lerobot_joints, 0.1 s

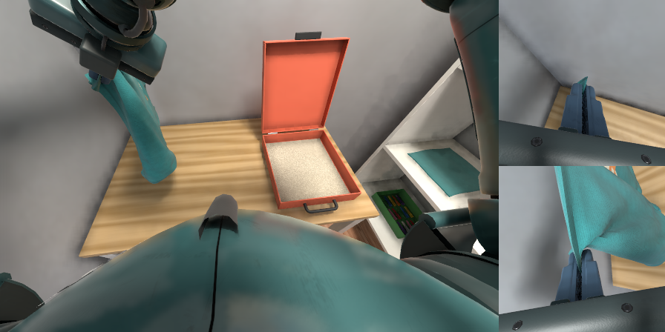R joints 120 8 -91 102 -100 48 113, 411 189 411, 44 67 -60, 14 -71 -69, 3. L joints 118 21 -107 51 79 -76 -148, 709 264 443, 62 31 -72, 15 -95 -28, 3. Torso joints 414. Base. Camera 103 -10 534, 60 -8 -80, -13 -99 0
{"right_j1.pos": 119.5, "right_j2.pos": 7.8, "right_j3.pos": -90.8, "right_j4.pos": 102.1, "right_j5.pos": -100.4, "right_j6.pos": 47.8, "right_j7.pos": 113.0, "right_grip.pos": 3, "left_j1.pos": 118.3, "left_j2.pos": 21.1, "left_j3.pos": -107.4, "left_j4.pos": 50.9, "left_j5.pos": 79.0, "left_j6.pos": -75.6, "left_j7.pos": -148.2, "left_grip.pos": 3, "t1.pos": 414.3, "forward.pos": 0.0, "left.pos": 0.0, "turn_left.pos": 0.0}

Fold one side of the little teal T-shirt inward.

{"right_j1.pos": 118.7, "right_j2.pos": 7.6, "right_j3.pos": -92.1, "right_j4.pos": 103.6, "right_j5.pos": -102.1, "right_j6.pos": 48.4, "right_j7.pos": 116.4, "right_grip.pos": 5, "left_j1.pos": 115.9, "left_j2.pos": 21.6, "left_j3.pos": -107.2, "left_j4.pos": 55.2, "left_j5.pos": 80.7, "left_j6.pos": -72.2, "left_j7.pos": -145.1, "left_grip.pos": 0, "t1.pos": 415.4, "forward.pos": 0.0, "left.pos": 0.1, "turn_left.pos": 0.0}
